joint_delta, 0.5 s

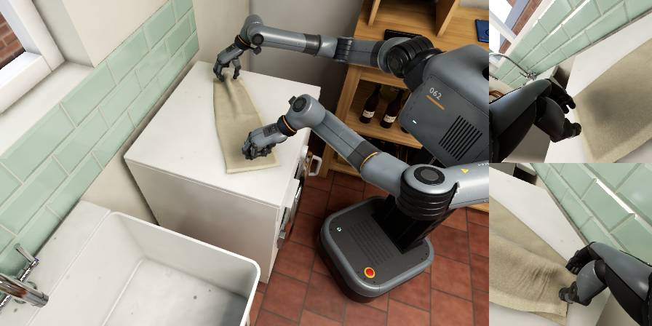R joints -7 62 27 85 63 -66 -5, 468 -687 40, 3 0 -100, 97 -24 3, 37, tips 17 20 124, 26 73 125, 6 74 125, -13 41 67. L joints 90 8 -87 83 42 -71 92, 547 -251 68, 13 -4 -99, -96 26 -13, 30, tips 17 -24 124, 26 -70 125, 6 -70 125, -13 -40 67. Torso joints 598. Camera 832 294 825, -24 -56 -80, -91 42 -2

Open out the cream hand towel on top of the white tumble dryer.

R500500500500500500500480t500509500i498488500m500488500r500500500 Lt500500500i500501499m500500500r500499500
